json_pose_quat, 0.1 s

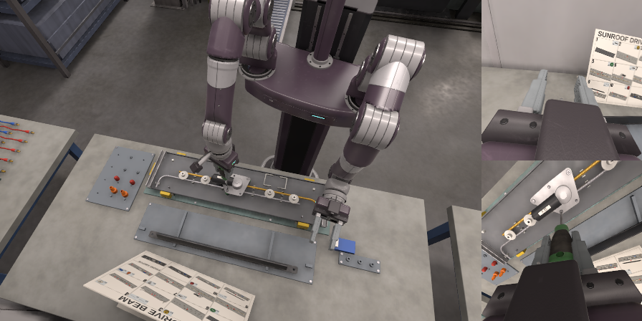R 420 -144 224, -1 0 -100, 22 98 0, 31. L 506 214 219, 100 6 -7, 6 -100 0, 45. Base. Camera 768 104 1015, -44 -23 -87, -43 90 -2
{"right": {"position": [0.420, -0.144, 0.224], "rotation": [0.005, -0.108, -0.994, 0.001], "gripper": 0.031}, "left": {"position": [0.506, 0.214, 0.219], "rotation": [0.020, -0.732, -0.021, -0.681], "gripper": 0.045}, "base": [0.000, 0.000, 0.000]}

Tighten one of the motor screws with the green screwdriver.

{"right": {"position": [0.421, -0.144, 0.219], "gripper": 0.000}, "base": [0.000, 0.000, -0.001]}
